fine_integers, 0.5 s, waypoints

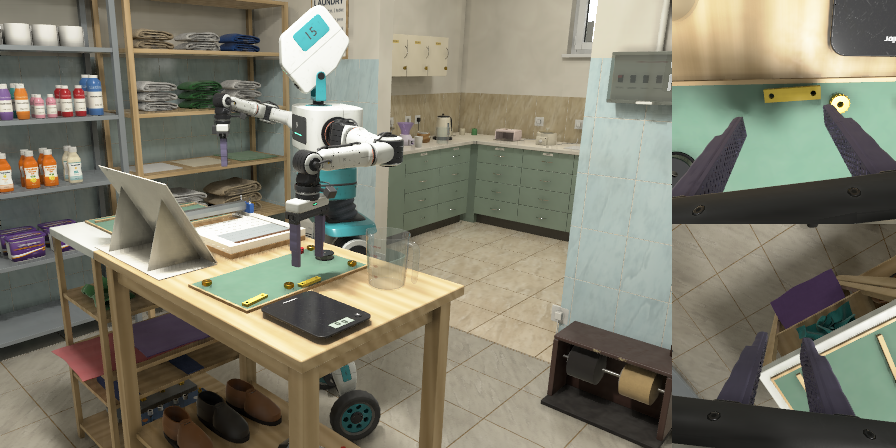R 379 -361 177, 0 -1 -100, 19 98 0, 38. L 297 663 77, 0 -2 -100, 81 59 -1, 88. Base. Camera 688 2078 572, -30 -92 -26, -95 31 1
37850,-36075,17713,2952,31242,-76,3799,29710,66343,7728,14233,27930,-311,8822,0,0,0

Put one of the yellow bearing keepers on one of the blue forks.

37872,-36100,17699,2952,31242,-80,3799,28934,69135,6956,15134,27530,-78,8822,0,4,3
